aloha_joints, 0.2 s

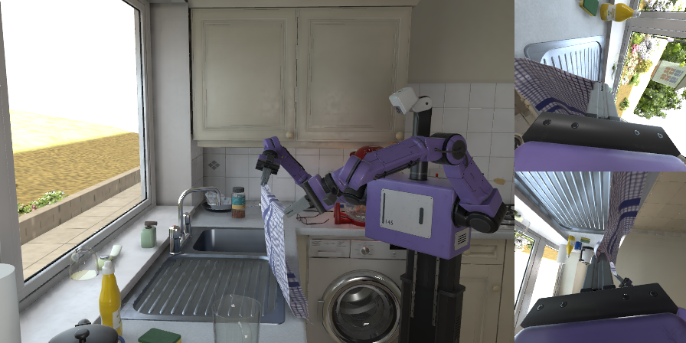R joints 128 117 96 109 -23 -112 -16, 354 -497 328, 64 46 -62, -72 64 -27, 2. L joints 145 -11 12 67 -138 50 6, 668 -49 342, 45 -69 -57, 31 -47 82, 2. Torso joints 778. Camera 1502 754 634, -66 -74 -15, -75 66 0
[2.537, -0.187, 0.217, 1.178, -2.412, 0.866, 0.113, 0.02, 2.230, 2.043, 1.677, 1.904, -0.409, -1.946, -0.280, 0.02, 0.778]

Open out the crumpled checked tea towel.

[2.379, -0.190, 0.267, 1.083, -2.307, 0.705, 0.062, 0.00, 2.261, 1.997, 1.536, 1.833, -0.539, -1.896, -0.529, 0.00, 0.778]
